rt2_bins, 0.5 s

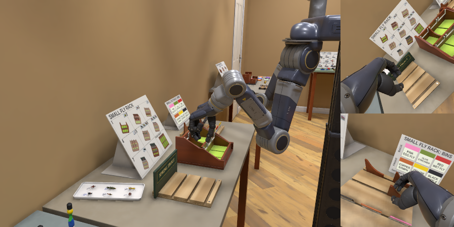R 586 -326 58, 5 35 -94, 100 0 5, 20, tips 15 29 124, 23 64 125, 6 64 125, -10 40 66, -21 39 60. L 376 393 220, 0 0 -100, -97 24 0, 24, tips 15 -27 124, 23 -66 126, 7 -66 125, -10 -40 66, -22 -39 59. Base. Camera 112 1344 576, 37 -89 -26, -93 -38 0

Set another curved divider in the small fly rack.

0 127 128 125 128 128 128 239 128 131 128 128 123 128 128 123 128 128 128 128 128 128 128 128 128 128 128 128 128 191 128 128 128 128 128 128 128 128 128 128 128 128 128 128 128 128 128 128
